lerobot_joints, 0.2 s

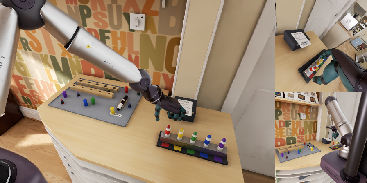R joints 7 46 -37 96 11 11 30, 513 -367 153, 3 -4 -100, 39 -92 5, 74, tips 15 4 124, 24 92 126, 6 94 125, -10 40 66, -21 39 60. Torso joints 706. Base. Camera 18 -400 643, 76 26 -59, 32 -95 0
{"j1.pos": 7.4, "j2.pos": 46.1, "j3.pos": -36.8, "j4.pos": 96.3, "j5.pos": 10.7, "j6.pos": 10.9, "j7.pos": 30.3, "grip.pos": 77, "thumb_x.pos": 15.0, "thumb_y.pos": 3.8, "thumb_z.pos": 124.4, "index_x.pos": 23.5, "index_y.pos": 91.8, "index_z.pos": 125.7, "middle_x.pos": 5.8, "middle_y.pos": 94.0, "middle_z.pos": 125.2, "ring_x.pos": -9.6, "ring_y.pos": 40.1, "ring_z.pos": 65.7, "little_x.pos": -21.0, "little_y.pos": 39.4, "little_z.pos": 59.8, "t1.pos": 705.5, "forward.pos": 0.0, "left.pos": 0.0, "turn_left.pos": 0.0}

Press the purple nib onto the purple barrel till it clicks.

{"j1.pos": -1.8, "j2.pos": 46.1, "j3.pos": -41.9, "j4.pos": 99.1, "j5.pos": 11.5, "j6.pos": 12.4, "j7.pos": 34.8, "grip.pos": 55, "thumb_x.pos": 15.0, "thumb_y.pos": 16.8, "thumb_z.pos": 124.4, "index_x.pos": 23.5, "index_y.pos": 82.0, "index_z.pos": 125.3, "middle_x.pos": 6.4, "middle_y.pos": 81.9, "middle_z.pos": 125.2, "ring_x.pos": -9.7, "ring_y.pos": 40.3, "ring_z.pos": 65.5, "little_x.pos": -20.8, "little_y.pos": 39.4, "little_z.pos": 60.0, "t1.pos": 705.5, "forward.pos": 0.0, "left.pos": -0.2, "turn_left.pos": 0.0}
